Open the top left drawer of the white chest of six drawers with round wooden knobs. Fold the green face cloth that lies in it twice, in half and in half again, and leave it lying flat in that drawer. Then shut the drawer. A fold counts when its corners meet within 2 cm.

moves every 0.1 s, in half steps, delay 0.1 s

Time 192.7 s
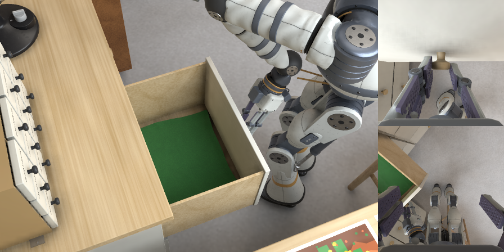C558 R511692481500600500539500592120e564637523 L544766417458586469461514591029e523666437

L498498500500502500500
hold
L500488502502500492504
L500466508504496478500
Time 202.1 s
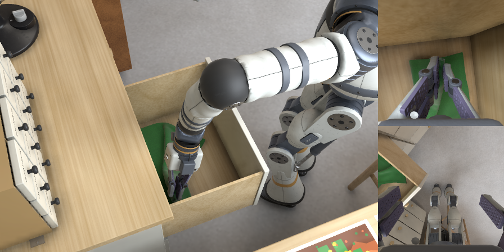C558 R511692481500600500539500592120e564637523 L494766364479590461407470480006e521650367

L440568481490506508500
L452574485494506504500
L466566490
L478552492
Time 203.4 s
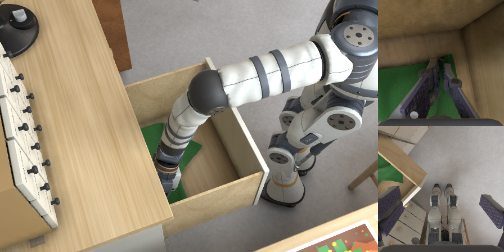C558 R511692481500600500539500592120e564637523 L480785360474586457407465486011e515672378

hold
hold
L508488508500500500513
L520464526
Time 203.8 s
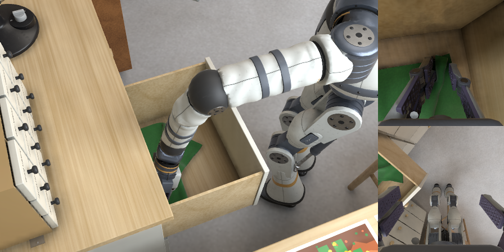C558 R511692481500600500539500592120e564637523 L480785360474586457407465486027e515671378

L531444546502500498519
L537432562508502496500
L537434574514504492523
L533440582520506488500
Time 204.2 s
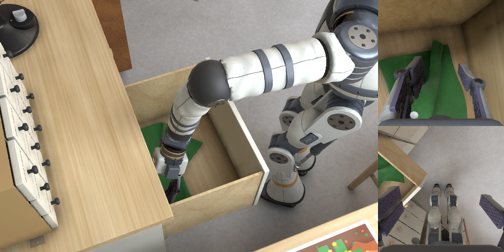C558 R511692481500600500539500592120e564637523 L485775368474588459407466486058e516661376

L529446588524508486522
L527448590526510486500
L529454594524510486519
L529462598522510488500
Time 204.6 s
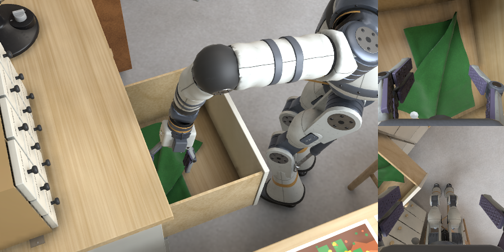C558 R511692481500600500539500592120e564637523 L491763386479595475404475487092e518648374

L527472602518512490513
L525482602514512492500
L525492592512510492506
L521496576510510494500
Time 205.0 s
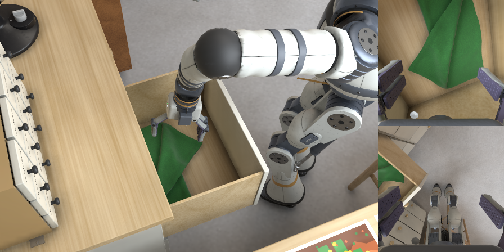C558 R511692481500600500539500592120e564637523 L497757406484598489402483492115e518643379

L513496552508506496500
L508498526
hold
hold
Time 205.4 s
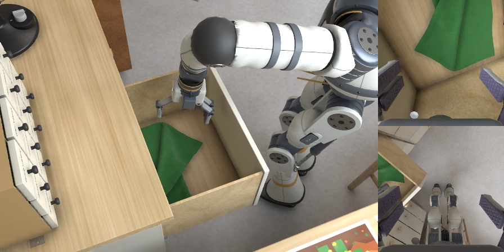C558 R511692481500600500539500592120e564637523 L500756417486599494401486495120e516643385

hold
L510524496502494498479
L524550494504488494460
L534572494506482492460
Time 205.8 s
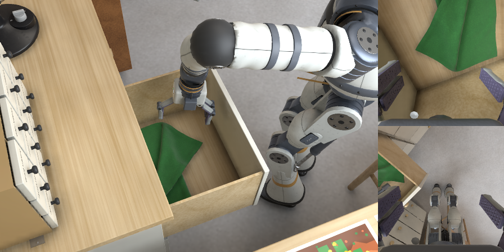C558 R511692481500600500539500592120e564637523 L501760417488599495401487493120e516644385

L538578494506478492460
L540582493506476492460
L536578492506478494460
L526570494504486496460
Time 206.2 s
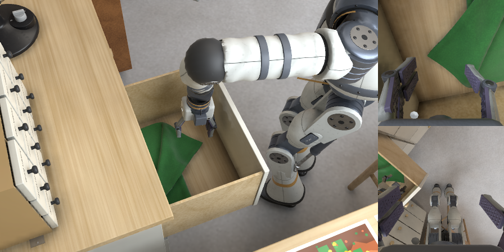C558 R511692481500600500539500592120e564637523 L509776416494600497403494477079e514657385

L516562496504492498462
L506548500
L500534500502500500492
L496518500
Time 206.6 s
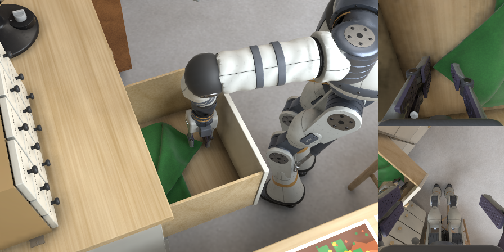C558 R511692481500600500539500592120e564637523 L512788415496600499404496472032e513669386

L492506498500500498490
L492504498500500496490
L492502498502500496492
L492502498
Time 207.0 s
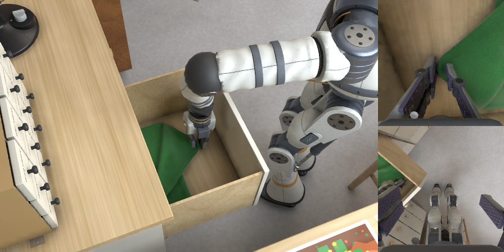C558 R511692481500600500539500592120e564637523 L510789415497600499404497472016e513670388

L490502496502500498492
L490502496
L490502498500500498500
hold
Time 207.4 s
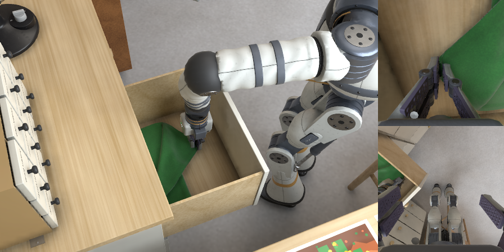C558 R511692481500600500539500592120e564637523 L509789415499600500404499472006e513669388

L498502498500500498495
hold
hold
hold
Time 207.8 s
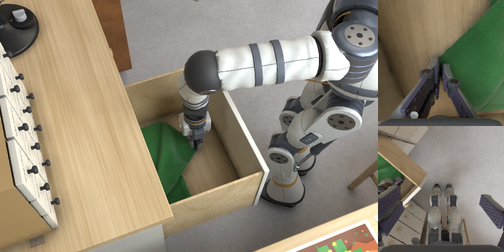C558 R511692481500600500539500592120e564637523 L508789414499600500404499472004e513669388

L486478494500506504500
L470452490502512508500
L454432491502518512500e504442468
L446428491502524516500
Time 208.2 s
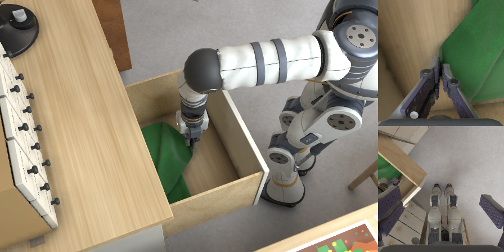C558 R511692481500600500539500592120e564637523 L504782413495600501403496477004e513665386

L436436495500528520500
L432448501500530522500
L432464505498532526500
L432474507498532528500
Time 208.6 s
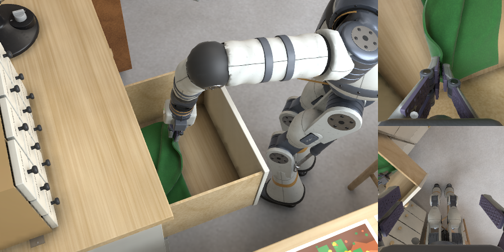C558 R511692481500600500539500592120e564637523 L491770413482598504402482496004e515655381

L432484507496530528500
L434492507496528530500
L434502505494528530500
L434510503494528530500
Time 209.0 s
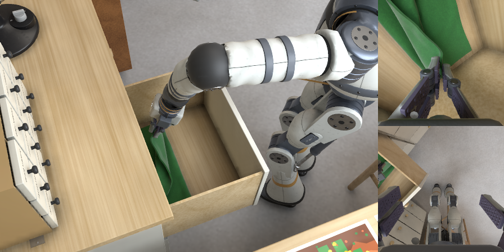C558 R511692481500600500539500592120e564637523 L478768414464593506408464517004e515655380

L432520503492528530500
L430530503492528528500
L428544505492530522500
L430556507494528516500
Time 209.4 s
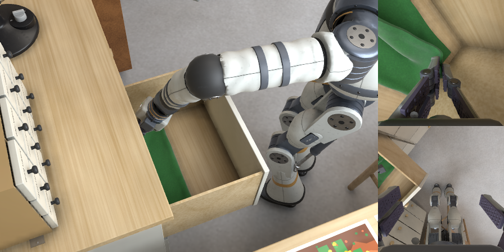C558 R511692481500600500539500592120e564637523 L464773415450586509422450537004e514664381

L444554509496522510500
L462544508496516504500
L480524504498510502500
hold
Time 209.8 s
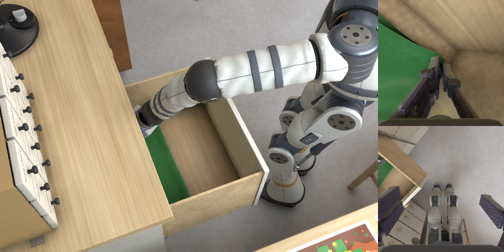C558 R511692481500600500539500592120e564637523 L453783416447584514430448549004e514676388

L500502500
hold
hold
hold
hold
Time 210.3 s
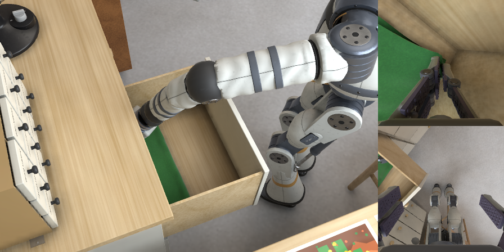C558 R511692481500600500539500592120e564637523 L453783417447583515431447549004e514678389

L500500500500500500522
hold
hold
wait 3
L504496498
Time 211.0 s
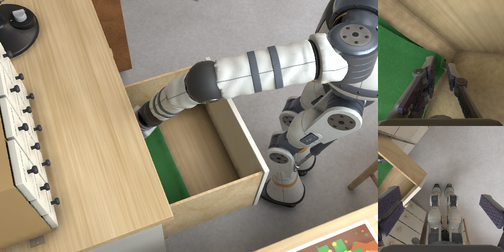C558 R511692481500600500539500592120e564637523 L453783417447583515431447549027e514678389

L524478496
L546454495498502500500
L564442489490508498500
L568446483484514494500
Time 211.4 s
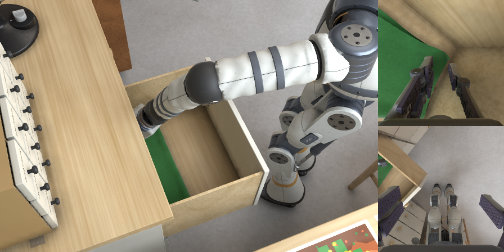C558 R511692481500600500539500592120e564637523 L458778416447583514431447550026e514672384

L560460479478520488500
L548474477476522482500
L540482475474524480500
L538482474474524480500
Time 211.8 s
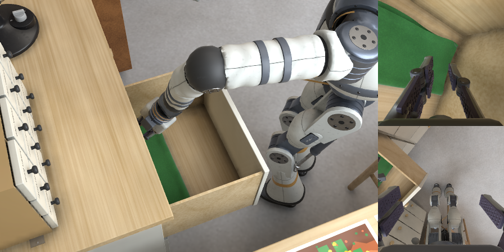C558 R511692481500600500539500592120e564637523 L470769412454588510435459565026e514658383

L538480474476526482500
L538480474476526480500
L538482474476526480500
L538480476478528480500
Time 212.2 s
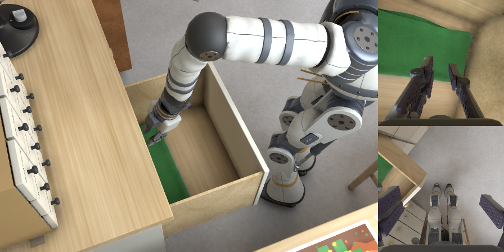C558 R511692481500600500539500592120e564637523 L478766407467594502445479581026e514647395

L538482476480526480500
L534482476482524480500
L522490484486516486500
L508496494
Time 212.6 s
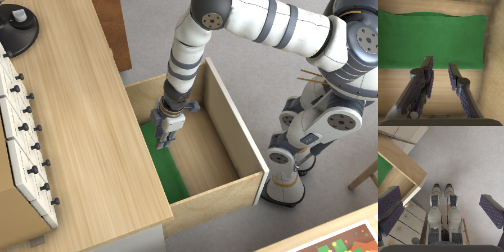C558 R511692481500600500539500592120e564637523 L486762403479598495459496591026e516641407

hold
hold
hold
L496526494504500494504
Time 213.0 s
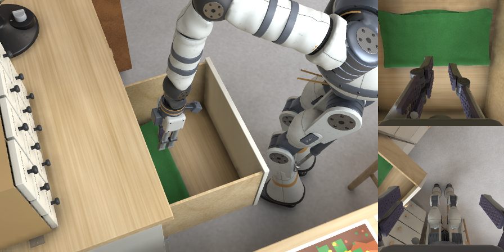C558 R511692481500600500539500592120e564637523 L487761402482598492462500592026e517641411

L492556486506500486509
L490578478508500482500
L488582478508500482510
L492576482506500486500e490588494
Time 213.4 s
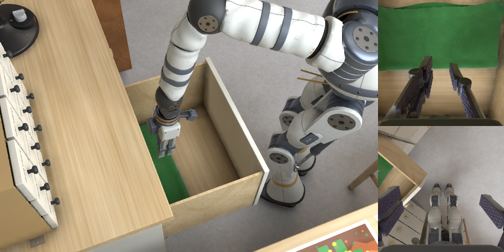C558 R511692481500600500539500592120e564637523 L485771400490599496462500592035e514651409

L494568488504500492500e498578498
L496554496502500498500e500558496
L502540498e500538494
L516522502e500512494
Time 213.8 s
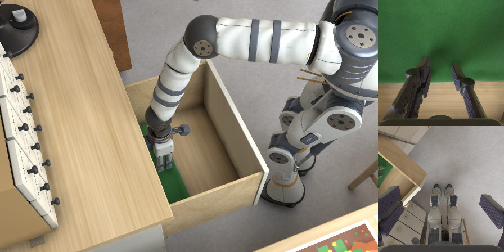C558 R511692481499600500539500592120e564637523 L484785397498600499462500592036e513667409

L528506506e498490490
L548504509
L558506509
L560504513
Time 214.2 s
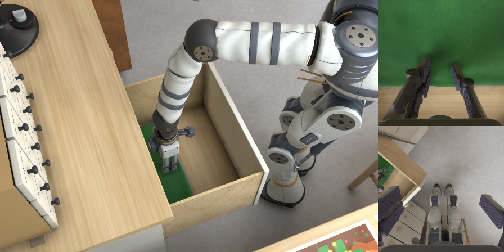C558 R511692481500600500539500592120e564637523 L489787398497600499462500592036e513666407

L560504513
L550504511
L538498506
L522472504
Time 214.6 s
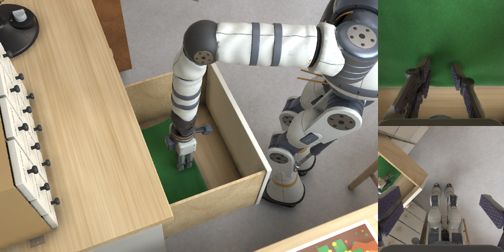C558 R511692481500600500539500592120e564637523 L500787400496600498462500592036e512663402

L512442498
L506420474504500500500
L513418450506500500500
L517426432510500498500
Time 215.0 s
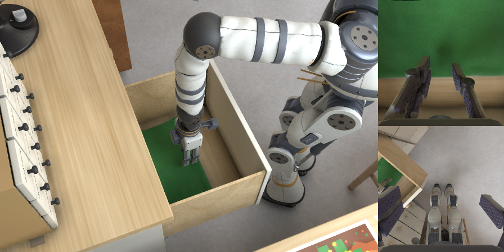C558 R511692481500600500539500592120e564637523 L503777399496600499462499592036e513653398

L519436426510500498500
L519450436508500500500
L517462450506500500500
L508480472
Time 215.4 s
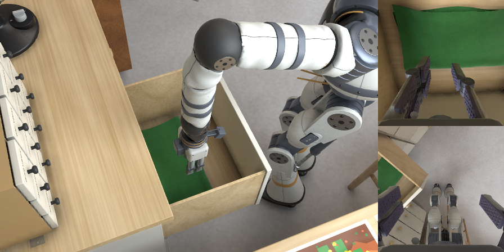C558 R511692481500600500539500592120e564637523 L506764385496600506462493592036e519640380

L502492490
L500498498500500498500
hold
L500500500
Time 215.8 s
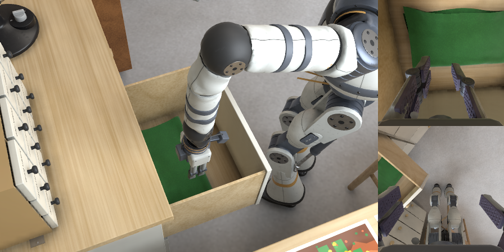C558 R511692481500600500539500592120e564637523 L507761382496600508462491592036e521637376

hold
L498514488498500500500
L496538468496498498500
L493562450492498496500
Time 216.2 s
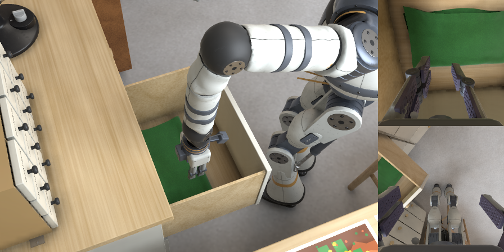C558 R511692481500600500539500592120e564637523 L507762381496600507462492592036e520638376

L491574440490498496500
L491568442492498498500
L495554452494498500500
L496534468494498500500
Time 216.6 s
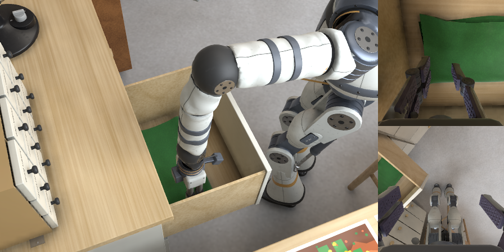C558 R511692481500600500539500592120e564637523 L506776370500600502460498592036e517652374

L498514486
L498502496
hold
hold
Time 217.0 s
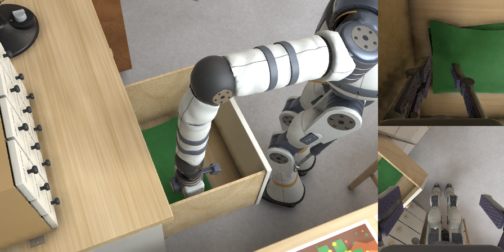C558 R511692481500600500539500592120e564637523 L505780366500600500459500591036e517656374

L500512502
L498524504
L498528504
L498526504
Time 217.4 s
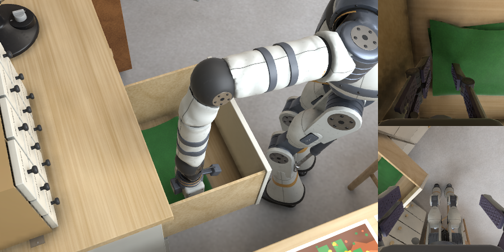C558 R511692481500600500539500592120e564637523 L505783366500600499459501591036e516659374

L498524504
L498520504500500500493
L498512504
L498506506502500500490
